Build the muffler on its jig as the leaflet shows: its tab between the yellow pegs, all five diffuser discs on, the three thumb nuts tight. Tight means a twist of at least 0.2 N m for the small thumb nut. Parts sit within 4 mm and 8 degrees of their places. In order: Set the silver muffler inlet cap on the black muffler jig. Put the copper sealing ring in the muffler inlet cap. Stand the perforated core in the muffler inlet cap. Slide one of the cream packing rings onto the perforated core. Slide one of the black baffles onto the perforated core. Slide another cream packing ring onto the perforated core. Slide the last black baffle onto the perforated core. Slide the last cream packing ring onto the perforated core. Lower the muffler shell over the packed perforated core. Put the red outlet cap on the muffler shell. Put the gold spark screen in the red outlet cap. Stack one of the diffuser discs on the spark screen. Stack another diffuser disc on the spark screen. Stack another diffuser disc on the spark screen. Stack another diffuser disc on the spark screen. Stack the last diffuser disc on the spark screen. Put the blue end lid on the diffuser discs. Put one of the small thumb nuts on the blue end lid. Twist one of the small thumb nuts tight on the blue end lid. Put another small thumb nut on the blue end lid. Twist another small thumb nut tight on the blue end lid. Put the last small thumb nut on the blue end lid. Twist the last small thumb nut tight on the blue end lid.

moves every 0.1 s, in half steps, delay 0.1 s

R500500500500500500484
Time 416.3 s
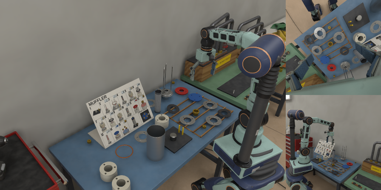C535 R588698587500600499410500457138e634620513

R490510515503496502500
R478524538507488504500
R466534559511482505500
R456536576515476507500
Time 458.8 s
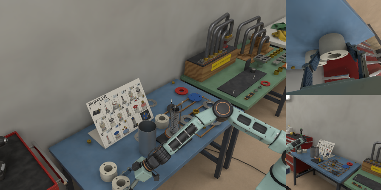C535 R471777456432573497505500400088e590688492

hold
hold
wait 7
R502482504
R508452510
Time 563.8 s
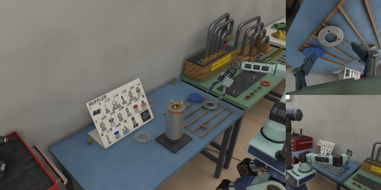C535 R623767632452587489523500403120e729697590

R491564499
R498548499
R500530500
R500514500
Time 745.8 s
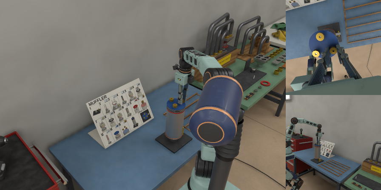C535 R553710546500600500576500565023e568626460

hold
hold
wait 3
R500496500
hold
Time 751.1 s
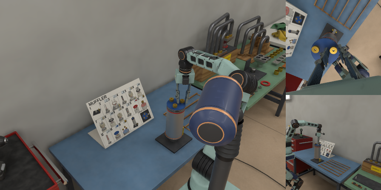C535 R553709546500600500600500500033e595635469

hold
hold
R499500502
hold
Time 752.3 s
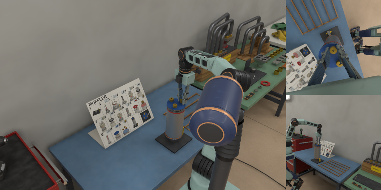C535 R553709546500600500549500413023e585630465

R499500502502608501500
R499500502502608501500e481494493
R499500502500608500500
R500498500502608501500
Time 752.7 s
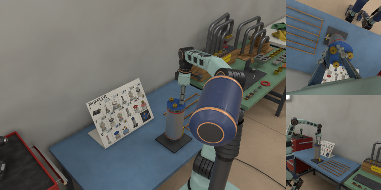C535 R553710546500600500469500405023e579628463

R500498500503608499500
R500498500500608500500
R500498500500610500500
R500498500500608500500e492496497
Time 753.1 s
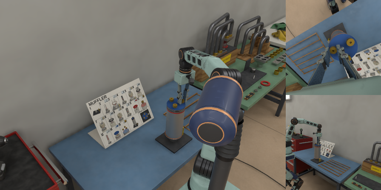C535 R553710546500600500409500458023e575627462

R500498500502610501500
R500498500502608501500
R500498500500608500500
R500498500500610500500
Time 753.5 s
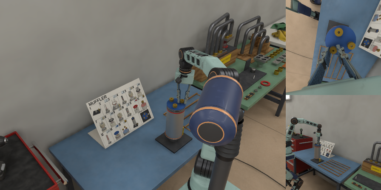C535 R553710546500600500408500538023e572626461

R500498500502606501500
R499498502502608501500
R499498502502610501500e497500498
R499498502502610501500
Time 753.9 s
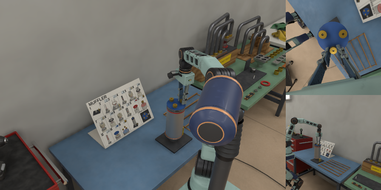C535 R553710546500600500466500594023e570626461

R500498500502608501500
R499498502502608501500
R499498502502608501500
R499498502502608501500
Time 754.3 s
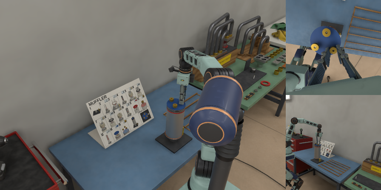C535 R553710546500600499546501589023e568626461

R500498500503584499500
R500498500503540499500
hold
hold
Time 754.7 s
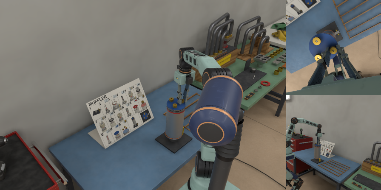C535 R553710546500600500588500548023e567626460

R499496502500498500510
hold
hold
hold
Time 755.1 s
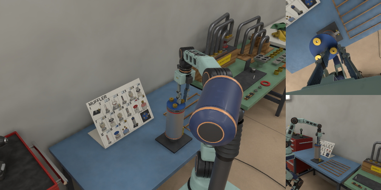C535 R553709546500600500588500548033e567626460

R500502500500494500500
R500502500500456500500
R501502498501414498500e512500500
R501500498501396498500
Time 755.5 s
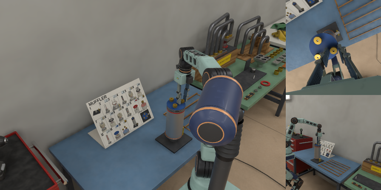C535 R553709546500600500580500560033e567626460

R501500498498390499500
R500500500498390499500
R500500500498392499500
R500500500500394500500
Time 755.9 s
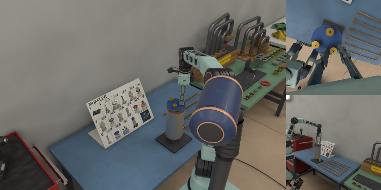C535 R553709546500600500511500599033e569626460

R499500502500390500500e513502501
R500500500498392499500
R500500500498392499500
R500500500500394500500
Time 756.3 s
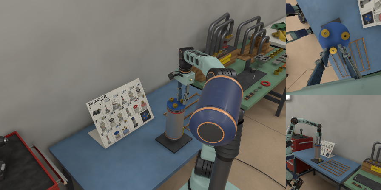C535 R553709546500600500434500576033e571626461

R500500500500392500500
R500500500500394500500e517502504
R500500500498392499500
R502500501498392499500
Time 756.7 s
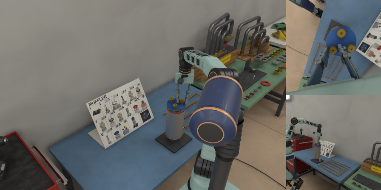C535 R553709546500600500400500504033e574626461

R499500502500394500500
R500500500501394498500
R501500498501392498500e519504503
R500500500498392499500
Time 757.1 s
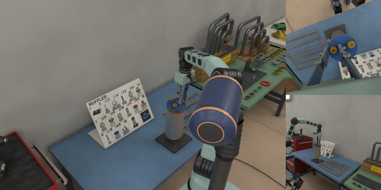C535 R553709546500600500429500429033e576627462

R502502501498392499500
R498500499498392499500
R498500499500392500500e526508507
R502500501500392500500
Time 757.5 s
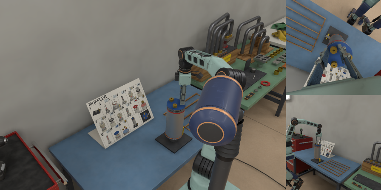C535 R553709546500600500503500400033e581628463

R502500501498394499500
R498500499498394499500
R498502499500392500500e536516514
R502500501500394500500
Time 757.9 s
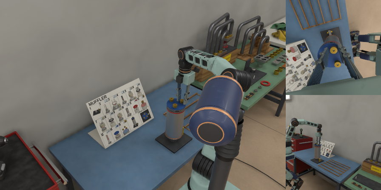C535 R553709546500600500576499435033e587631466

R502500501500400500500
R500500500500438500500
hold
hold
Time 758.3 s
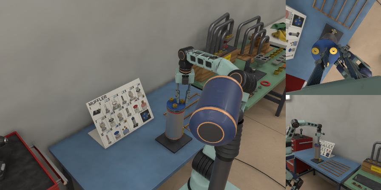C535 R553709546500600500600500497033e594634468

hold
R500500500500500500480
hold
hold
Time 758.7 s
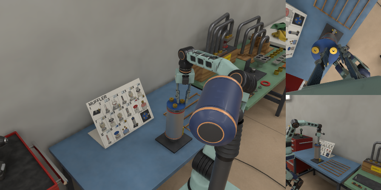C535 R553709546500600500600500498031e594634468

hold
hold
hold
R500500500500526500500
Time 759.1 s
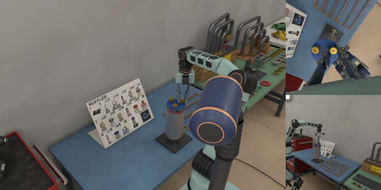C535 R553709546500600500600500498023e594634468

R500500500500568500500
R500500500500598500500
R498500499500608500500e468484487
R498500499502606501500
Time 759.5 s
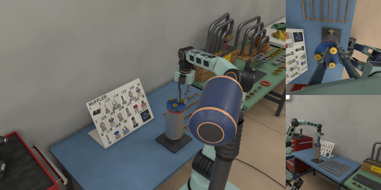C535 R553709546500600500584500446023e589632466

R498500499502608501500
R497500501502610501500
R499500502502608501500
R497500501502606501500
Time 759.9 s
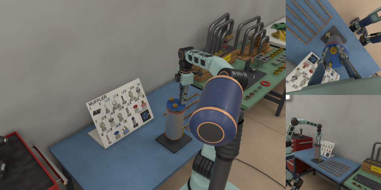C535 R553709546500600500517500402023e582629464

R497500501502608501500e483494494
R499500502502610501500
R499500502502608501500
R499500502502608501500
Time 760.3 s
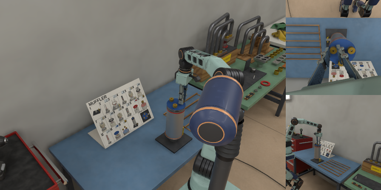C535 R553710546500600499439500421023e578627463

R499500502502608501500
R499500502503608499500
R499498502503608499500e491498496
R499498502502610501500
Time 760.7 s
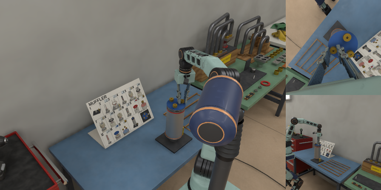C535 R553710546500600499400500491023e574627462

R501498503502608501500
R499498502502610501500
R501498503502610501500
R499498502502608501500
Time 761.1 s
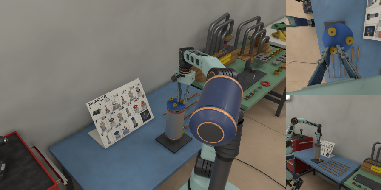C535 R553710546500600499426500567023e572626461

R501498503502608501500
R502498501502610501500
R502498501503610499500e496498495
R500498500503608499500
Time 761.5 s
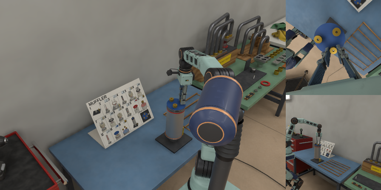C535 R553710546500600499498501600023e569626461

R502498501502610501500
R500498500502608501500
R500498500502608501500
R500498500502584501500
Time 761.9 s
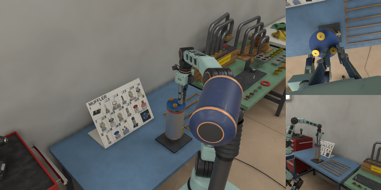C535 R553710546500600500573500569023e568626460

R500498500501540498500
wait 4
R500496500
hold
hold
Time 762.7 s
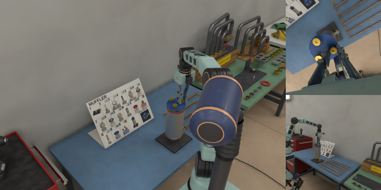C535 R553710546500600500589500546023e567626460

R500496500500500500510
hold
hold
hold
R500502500500476500500
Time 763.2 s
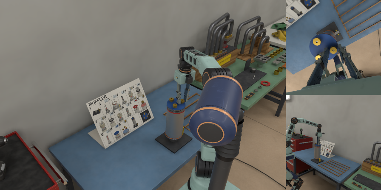C535 R553709546500600500589500546033e567626460

R500500500500432500500
R501500498501404498500e512502500
R501500498501394498500
R500500500498392499500
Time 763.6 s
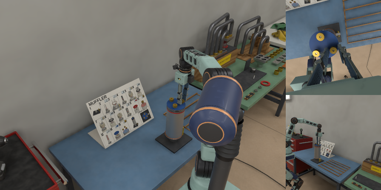C535 R553709546500600500561500579033e568626460

R499500502498392499500
R502502501498394499500
R501500498500394500500
R500500500500392500500
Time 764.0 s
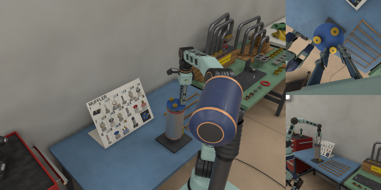C535 R553709546500600500485500599033e569626460

R500500500500392500500e514500504
R500500500498396499500
R500500500498394499500
R497500501500394500500
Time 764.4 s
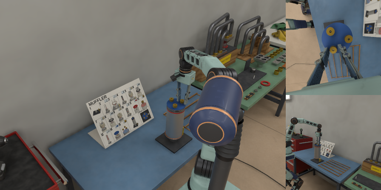C535 R553709546500600500417500556033e572626461

R500500500500392500500
R501500498498392499500e517504504
R500500500498394499500
R501500503500394500500
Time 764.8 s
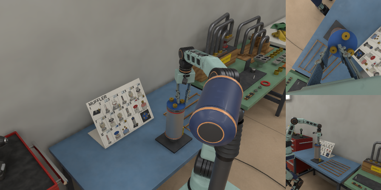C535 R553709546500600500402500478033e574627461

R500500500500394500500
R500500500500418500500e515502503
R500500500500460500500
hold
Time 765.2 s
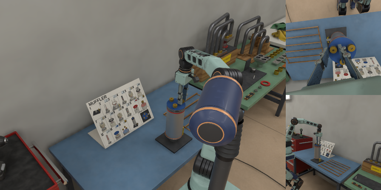C535 R553709546500600500442500418033e577627462

hold
hold
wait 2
R500502500
hold
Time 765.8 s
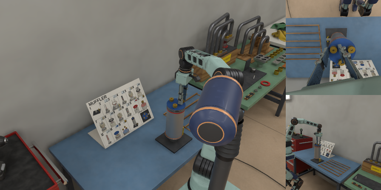C535 R553709546500600500446500416033e578627462

hold
hold
R500500500500500500480
hold
hold
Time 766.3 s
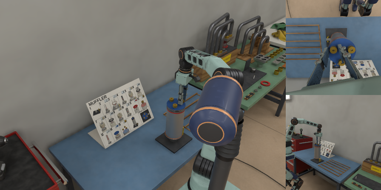C535 R553709546500600500446500416032e578627462

hold
hold
hold
R500500500500520500500
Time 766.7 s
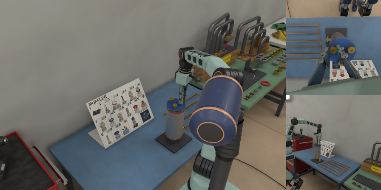C535 R553709546500600500446500416023e578627462

R500500500500556500500
R500500500500580500500
R500500500500588500500
R500500500500588500500
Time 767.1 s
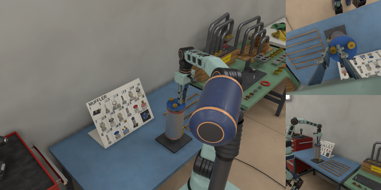C535 R553709546500600500419500441023e576627462

R500500500502590501500
R500500500502588501500e495500497
R500500500500590500500
R500498500500590500500
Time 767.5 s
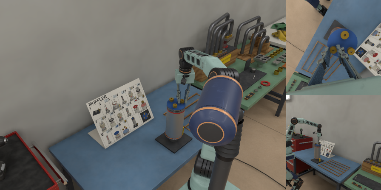C535 R553710546500600500400500504023e573626461

R500498500500590500500
R500498500502568501500
R500498500502532501500
hold
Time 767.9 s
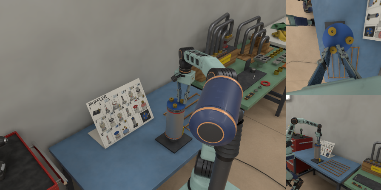C535 R553710546500600500421500561023e571626461

hold
hold
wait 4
R500496500500534500500
R500496500500566500500
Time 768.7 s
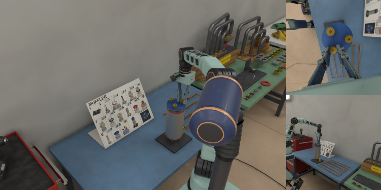C535 R553710546500600500426500567023e571626461

R500496500502578501500
R500496500502572501500
R500496500502546501500
R500496500500518500500
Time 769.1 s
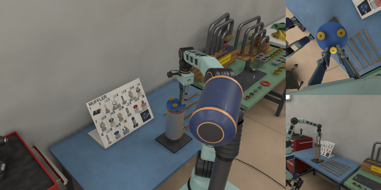C535 R553710546500600500470500595023e569626460

hold
hold
R500496500502546501500
R500496500502590501500e499498497
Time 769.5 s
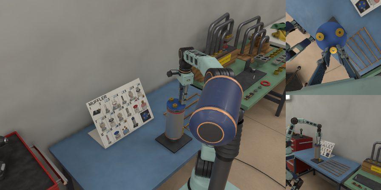C535 R553710546500600500477500597023e569626460

R500496500502606501500
R500498500502608501500
R500498500502608501500
R500498500500602500500
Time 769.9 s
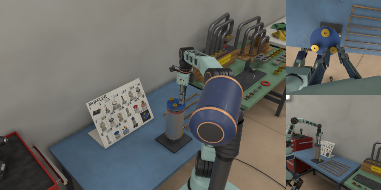C535 R553709546500600500552500586024e568626460

R500498500500564500500
hold
hold
hold
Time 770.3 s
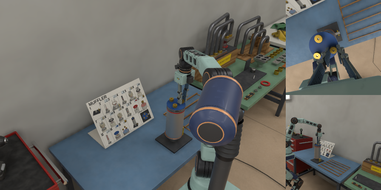C535 R553709546500600500579500561023e567626460

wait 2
Re485498497
hold
Re482500495
hold
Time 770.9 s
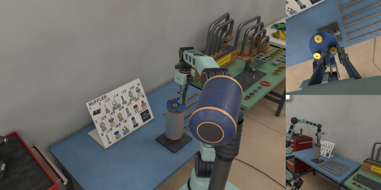C535 R553709546500600500579500561023e565625460

R500498500500502500528e481500497
hold
R498498499
R503498499
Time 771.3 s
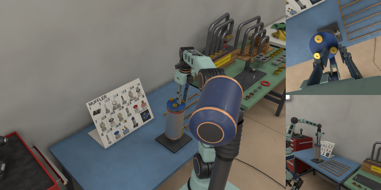C535 R553709546500600500580500560042e562626459

R500496500
R498476499
R500450496
R506438473
